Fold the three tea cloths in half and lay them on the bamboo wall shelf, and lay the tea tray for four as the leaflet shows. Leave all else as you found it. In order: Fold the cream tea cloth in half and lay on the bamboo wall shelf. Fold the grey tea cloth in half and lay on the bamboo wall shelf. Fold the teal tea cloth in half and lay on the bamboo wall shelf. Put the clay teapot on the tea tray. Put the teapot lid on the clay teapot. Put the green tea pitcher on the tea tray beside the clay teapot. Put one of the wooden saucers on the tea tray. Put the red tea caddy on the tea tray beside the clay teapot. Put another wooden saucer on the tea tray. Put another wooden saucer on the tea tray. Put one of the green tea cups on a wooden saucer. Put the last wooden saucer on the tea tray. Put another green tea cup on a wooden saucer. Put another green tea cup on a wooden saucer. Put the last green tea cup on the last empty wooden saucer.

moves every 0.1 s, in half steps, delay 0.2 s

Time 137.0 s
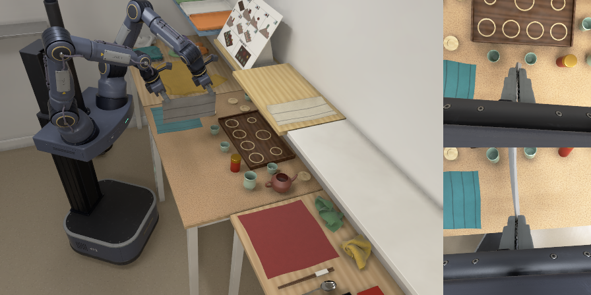C541 R448721582540591514533500406002e366634534 L497721598540590514534500406002e417642638

R497498501
hold
hold
hold
hold
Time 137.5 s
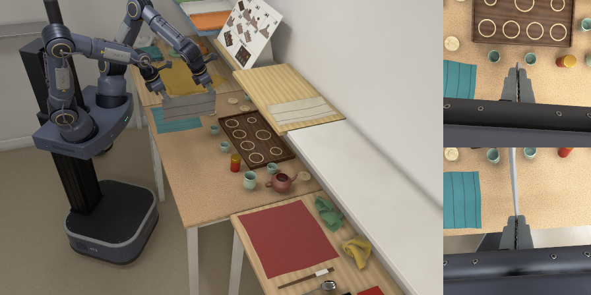C541 R448720582540591514533500406002e366633534 L497720598540590514534500406002e417641638

hold
hold
hold
hold
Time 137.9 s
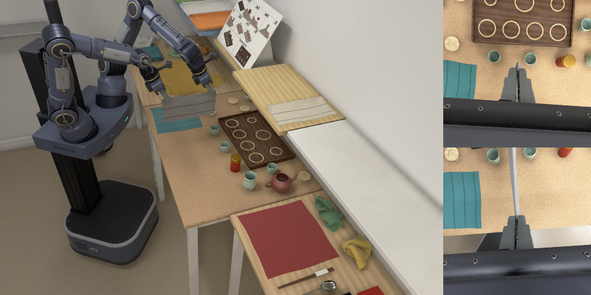C541 R448720582540591514533500406002e366633534 L497720598540590514534500406002e417641638

hold
R498482499 L498482499497500498500
R500468500498500499500 L499468497494500498500
R498456499 L499456497490500496500
R501450498497500498500 L501452498489500495500
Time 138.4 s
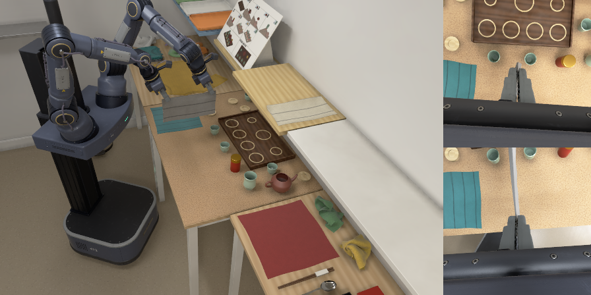C541 R448718581540591514533500406002e365633534 L497718598541590513534498406002e416640639

R501446498497500498500 L502446497487500494500
R501442498497500498500 L505442496484500495500
R502438497496500500500 L505436496484500495500
R503436495496500500500 L504430498484500495500
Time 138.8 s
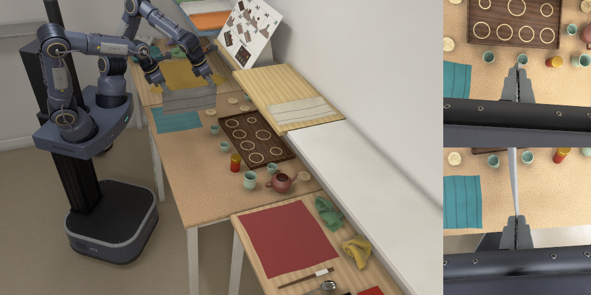C541 R449706581541590511533497406002e361632533 L498707597544590504533488407002e412638644

R503436495494500498500 L501432498484500492500
R506436494 L501434498484500492500
R508436495495500497500 L504436498483500494500
R508438495495500497500 L506438499483500494500
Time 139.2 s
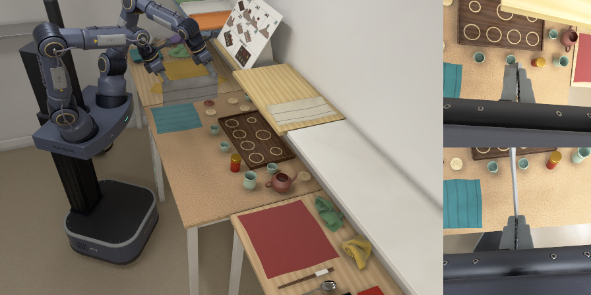C541 R450693580542591508533493406002e360632533 L499693597548587494532475409002e409636649

R509442496 L506440499485500493500
R508446498496500500500 L506444499485500493500
R511446498494500498500 L510448499485500493500
R514448500495500497500 L514452500485500493500
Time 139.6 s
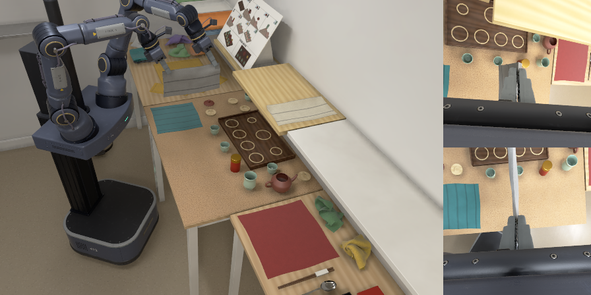C541 R452682579543590506533491406002e361632534 L500682596552584485531465412002e407635652

R519452500495500497500 L517452499485500493500
R522452500494500498500 L522452500485500493500
R523454501494500498500 L524454499487500494500
R522458502495500497500 L524460499487500494500
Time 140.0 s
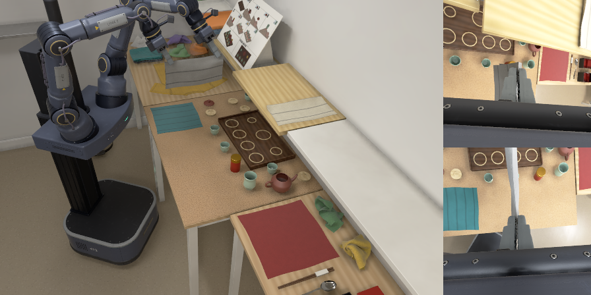C541 R457670579544590502533486407002e365632537 L504670596556579475529453416002e407636654

R519464500 L522464500489500495500
R514472500497500498500 L517470504490498496500
R507484500 L509484501
hold
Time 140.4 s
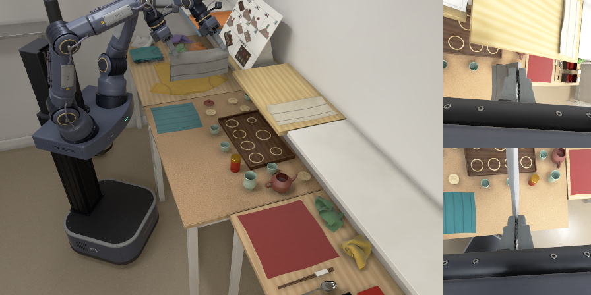C541 R461663579545589500533484407002e370633541 L509664597558576470528447420002e409637653

hold
L496498500
hold
hold
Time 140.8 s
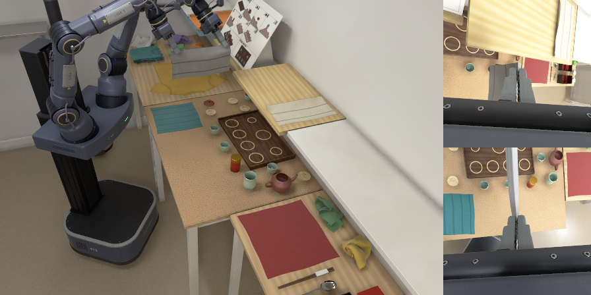C541 R462662579545589500533483407002e370633541 L510663597559575469528446421002e410637653

hold
B503500500
B511499500
B521498500
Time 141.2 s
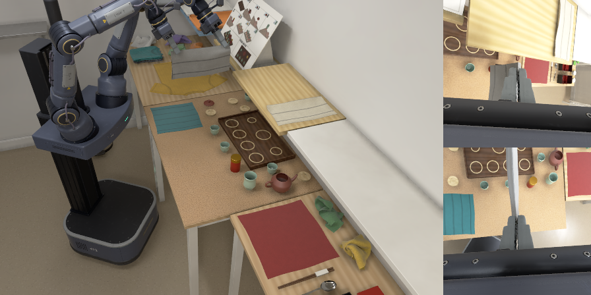C541 R462662579545589500533483407002e371633541 L510662597559575469528446421002e410637653

B531497500
B540496500
B548495501
B556495501
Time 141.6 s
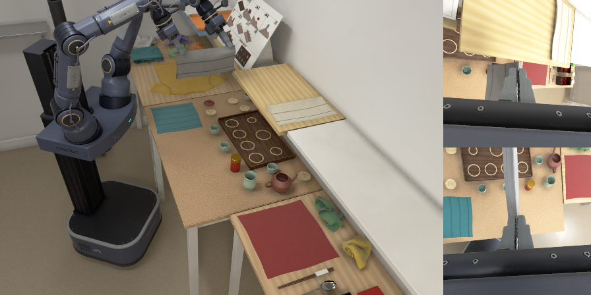C541 R471662576545589499533483407002e382633537 L519663593559575469528446421002e421637648

B560494501
B564494500
B567494501
B568494501
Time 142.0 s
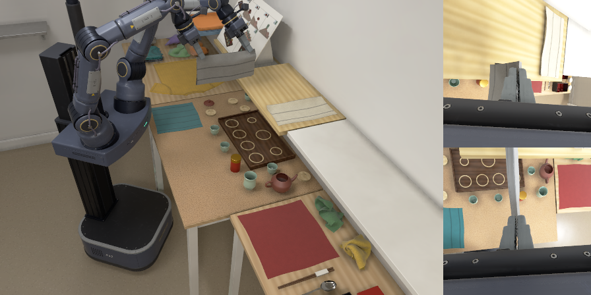C541 R493662567545589500533483407002e405633528 L541663584559575470528446421002e444637639

B569493501
B567493500
B561494500
B557495501
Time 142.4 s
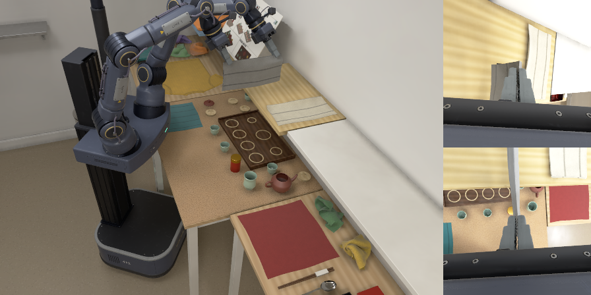C541 R520662557545589500533483407002e432633517 L568663574559575470529446421002e470637629

B549495501
B541496500
B533497500
B524498500
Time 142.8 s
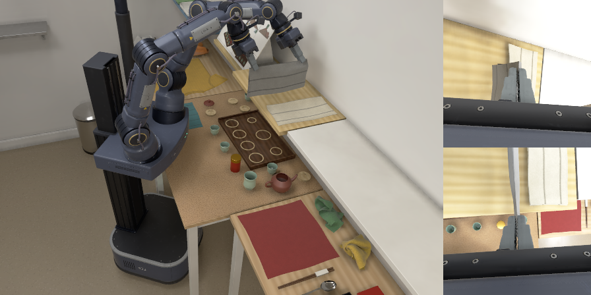C541 R543662547545589500534483407002e451633509 L591663565559575470529446421002e490637621

B514499500
hold
hold
hold
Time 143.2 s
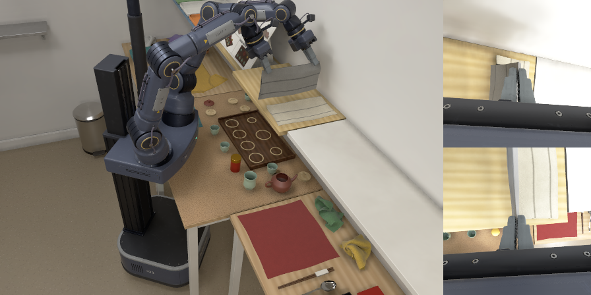C541 R549662545545589500534483407002e458633507 L597663563559575470529446421002e496637619

hold
hold
hold
hold
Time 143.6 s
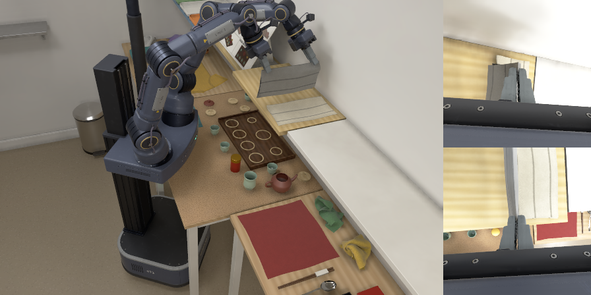C541 R549662545545589500533483407002e458633507 L597663563559575470529446421002e496637618

hold
hold
R498500499
hold
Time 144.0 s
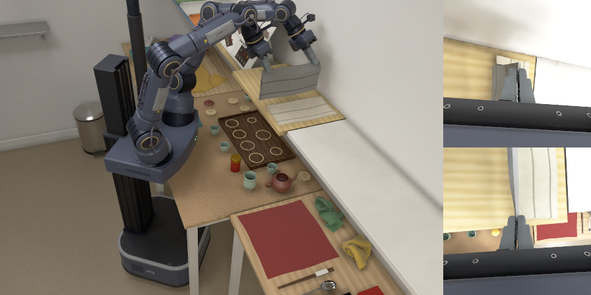C541 R549662545545589500533483407002e458633507 L597663563559575470529446421002e496637618

hold
hold
hold
hold
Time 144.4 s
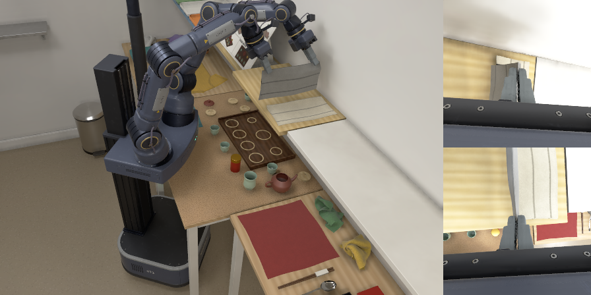C541 R549662545545589500533483407002e458633507 L597663563559575470529446421002e496637618

hold
hold
hold
hold
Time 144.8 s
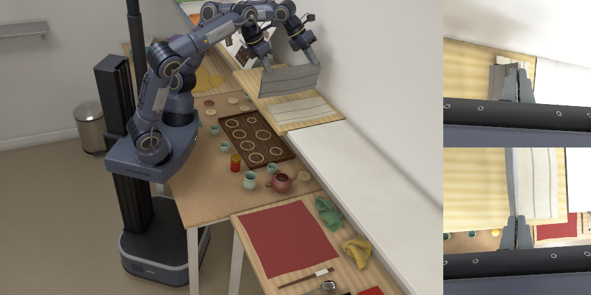C541 R549662545545589500533483407002e458633507 L597663563559575470529446421002e496637618

hold
hold
hold
R506502499 L504504498
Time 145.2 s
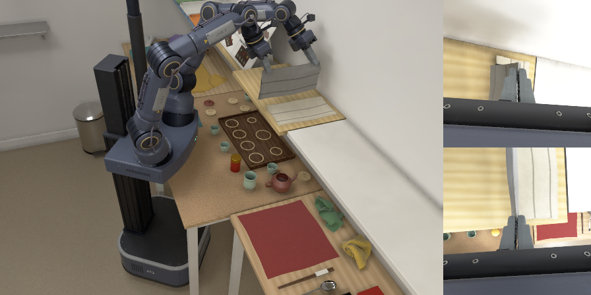C541 R549662545545589500533483407002e458633507 L597663563559575470529446421002e496637618

R513508499 L511508498
R518514497 L517512499
R520516498500502500500 L519514500
R515518498 L516516501499500497500
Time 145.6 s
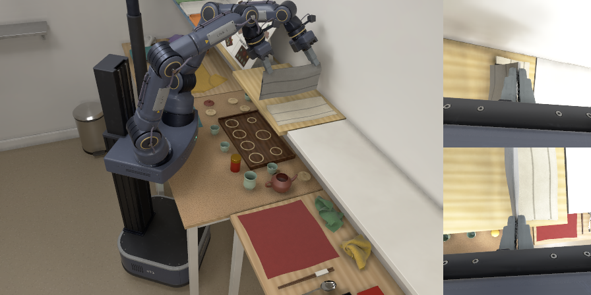C541 R552664545545589500534483407002e460634507 L600664562559575470529446421002e498638617

R512518500 L512516500
R506516502498500499500 L503516502
R501518506 L500518504502500501500
R497520508498500499500 L496518510
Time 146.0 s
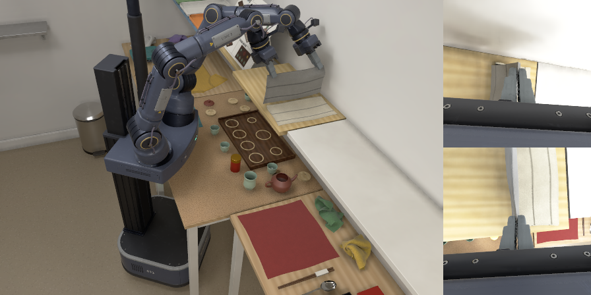C541 R555668545545589499533483407002e462634508 L603668563559574470528445421002e500638617

R495520511497500498500 L495520511502500501500
R492520516 L492520516504500500500
R489520521496500500500 L490522520
R489522524494500498500 L488522523504500500500
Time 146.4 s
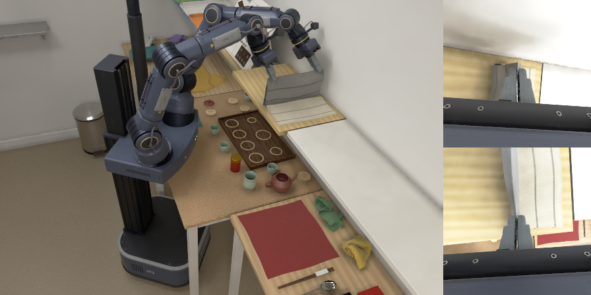C541 R555673548546589498533481407002e462634509 L602673565559576471529447420002e499638619

R490524527 L487522527505500503500
R491524525497500498500 L488520526
R489522524497500498500 L490522522503500502500
R488522523497500498500 L490522520503502502500
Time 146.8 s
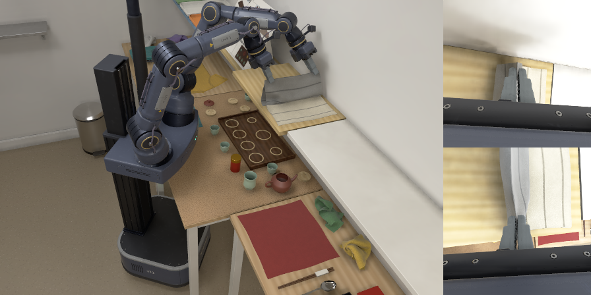C541 R553677552547588495532478408002e462634511 L601677570558577473529450418002e497637622

R489522521497500498500 L490522520
R487522520 L490522520501500503500
R487524520497500501500 L490524522503500502500
R488522519 L489522521503502502500
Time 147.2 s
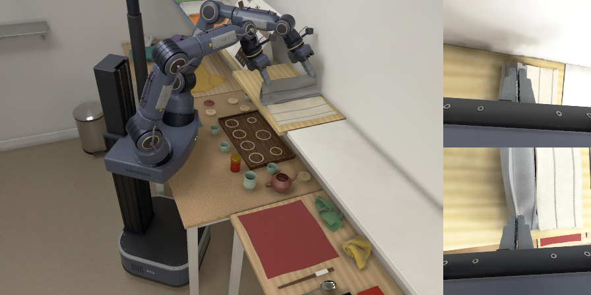C541 R552682557548588493532475409002e462634513 L599682574557578474529452417002e495637624

R488524519498500499500 L490522520503502502500
R490522520498500499500 L490520520502500504500
R490522520498500499500 L491520518502500504500
R490520520498500499500 L491520518
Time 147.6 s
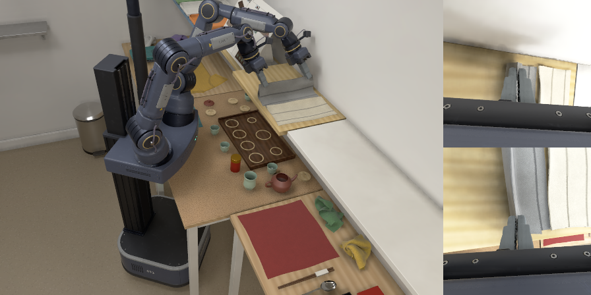C541 R550687561548587492532474409002e462634516 L598687579555580476529454416002e494637626

R491520518 L491520518502500501500
R489516517498500499500 L491516518503500502500
R489514517 L491514518
R489512517498500499500 L489514517503500499500
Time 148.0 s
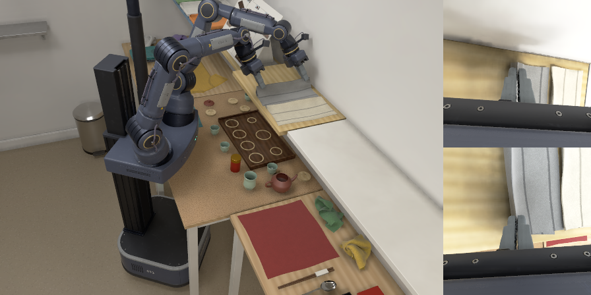C541 R548692566548587491532473409002e463634518 L596692583553581476530456416002e493637628

R490512515 L490514515
R491510514498500499500 L491510514502500501500
R494508510 L494506510
L494502506
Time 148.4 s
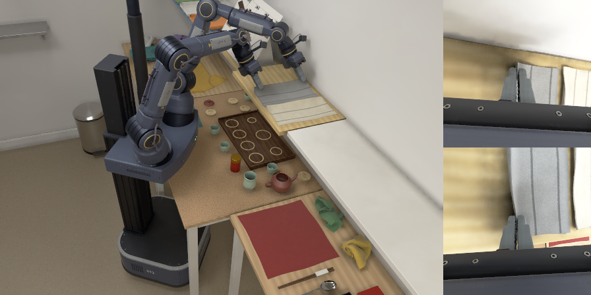C541 R547695569549587490532472410002e463634520 L595695586553582478530457415002e491636629

hold
hold
hold
hold
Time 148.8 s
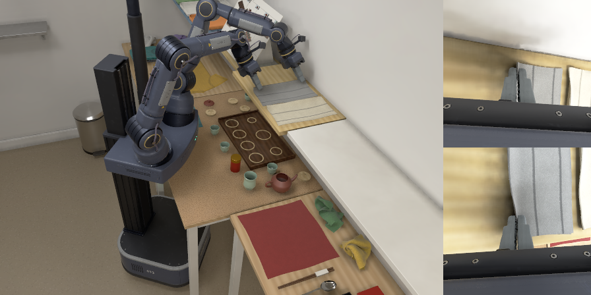C541 R546696570549587489532471410002e463635521 L594696588553582478530458415002e491636630

hold
hold
L497498498
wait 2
R497498498500500500514 L497498498501500498514
R496498500500500500506 L497498498501500498505
R496496500500500500509 L496496500500500500508
R496496502 L496494502
R498496503498500499510 L496494502500500500511
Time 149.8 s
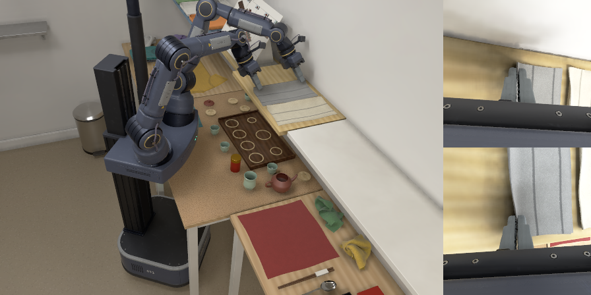C541 R546696570549587489532471410003e463635521 L594696588553582478530458415002e491636630

R498496503 L496494502
R495494504500500500506 L494492506502500501506
R493490507503500502500 L493488507504500500500
R492482509506500502506 L491482511508500503506
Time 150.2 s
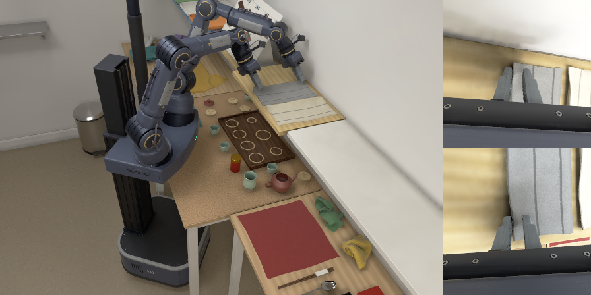C541 R546695571549587489532470410022e463635522 L594695588553582478530458415021e490636630

R489476510508500503500 L486474515511500502500
R486472510510500504506 L486472515512498503506
R488472511510500504500 L488472511511500505500
R492474502509502501500 L488474504511502505503
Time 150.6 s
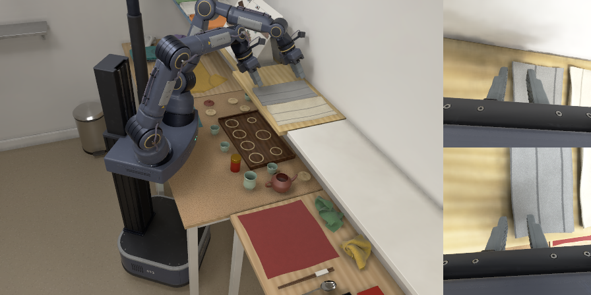C541 R545691573547588493532475409034e463634521 L592691591551584483531463412033e489635630

R496478483506506502500 L488476500512506503500
R500478462508510503505 L484478495511510502500
R508476446509516501500 L479478492510512504500
R515476429509520501500 L473478490511516502505
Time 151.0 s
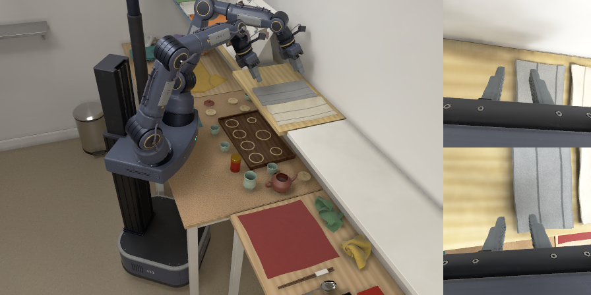C541 R544686573545589496530481407039e461634518 L590686592548587489530472409037e489635629

R516478415511524502500 L470478488511520502500
R520480406511528502504 L465480487511522502500
R520482406509530501500 L465482485511524502500
R521486414507528500503 L465486485509524501504
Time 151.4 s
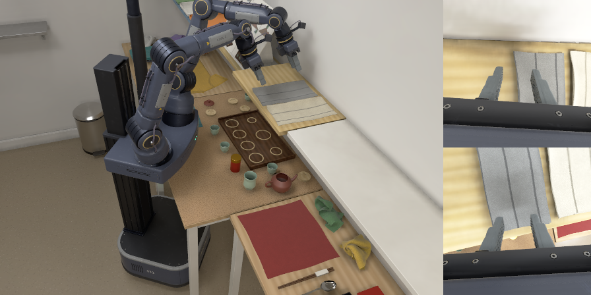C541 R548682557544590496515488402044e459633511 L585682591546588489518479404042e487635630

R523492420507528500500 L464490486509524501500
R521498430507528500500 L460494484507524500500
R521500440506530499500 L455496481504526500500
R523498448504532500500 L451498476504528500500
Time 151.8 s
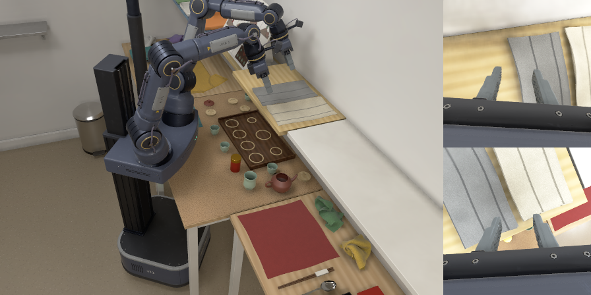C541 R553680540542590493495494400047e459633507 L578680588543590488501486401046e483634632

R528500452503532499500 L449500472506528499500
R535500456504534498500 L444502465507532497500
R538500458503536499500 L439500461507534497500
R538500463501536498500 L434498458506534499500
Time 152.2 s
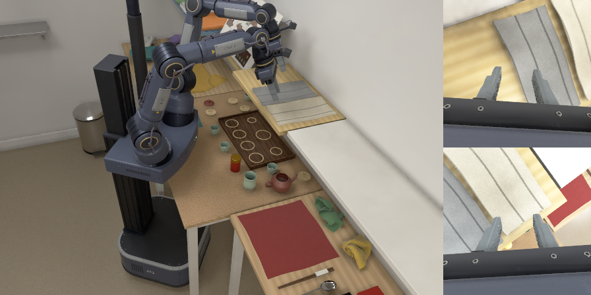C541 R559680528540591486472498404047e464635508 L568680582541590483481490402046e478633635

R539502465501536498500 L434498455506534499500
R536500469501534498500 L435500454506534499500
R535500470501534498500 L436502455506534499500
R531500477501528498500 L440504460506532499500
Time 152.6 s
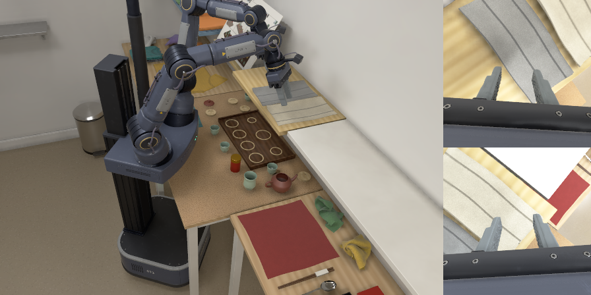C541 R568680521535591478448499415047e474640513 L555680573537590477457495410046e473633637

R527502484499524497500 L439502461504530498500
R516500489498516499500 L446500466504526498500
R506498494500508500500 L451500469504522498500
R499498497 L466500476503516499500
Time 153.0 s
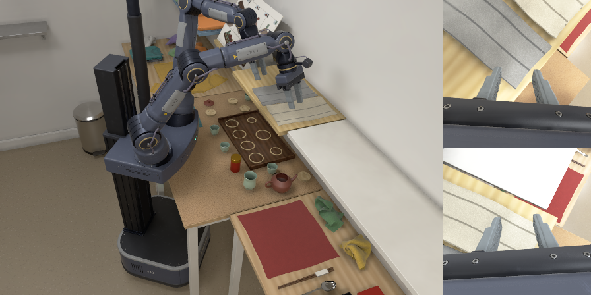C541 R574681517531591471432500427047e482645517 L543680565533590472438498422046e471633638

hold
L495500497500502500500
hold
hold
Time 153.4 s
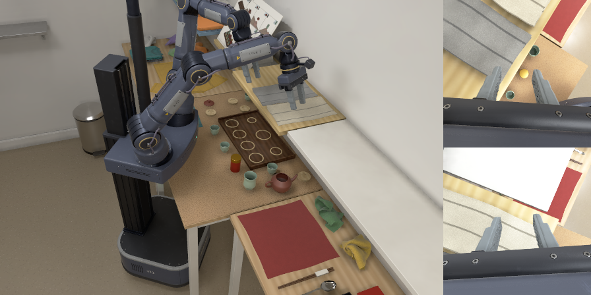C541 R575681516530591471431500428047e483645517 L538681561531591471431500428046e471633639

hold
B500500501
B495498509
B486494523
B475489540
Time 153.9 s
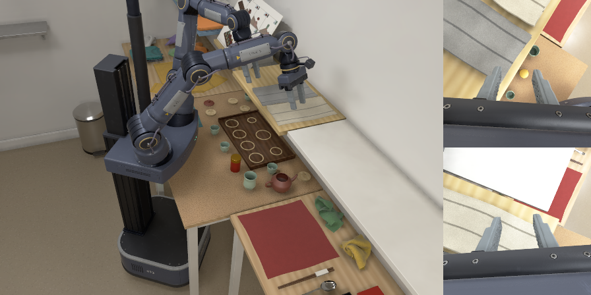C541 R575681517530591471431500427047e482645518 L538681562531591471431500427046e469633639

B467486553
B461483564
B458481571
B458480572
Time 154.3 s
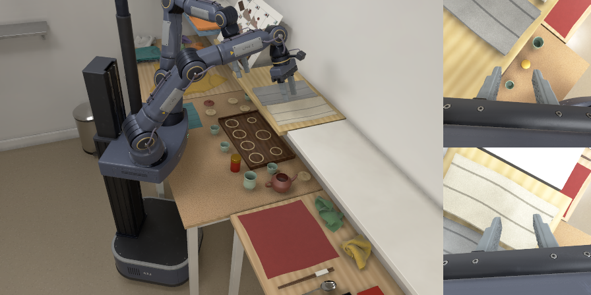C541 R567680537534591476443500418047e475645523 L523681575535591476442500418046e445633642

B461482566
L502500497 B464484560
B472488548
B481492532
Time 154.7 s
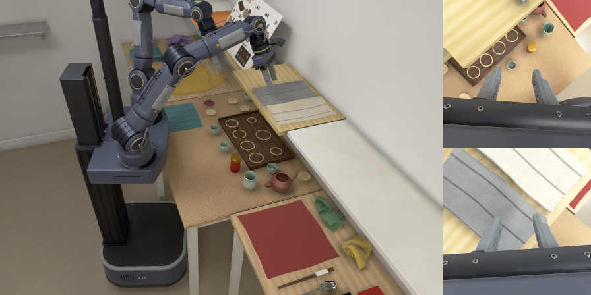C541 R552681560538591483460500409047e466645530 L502681589539591483460500409046e413633639

B491496515
B496500509
B496503516
B492505528
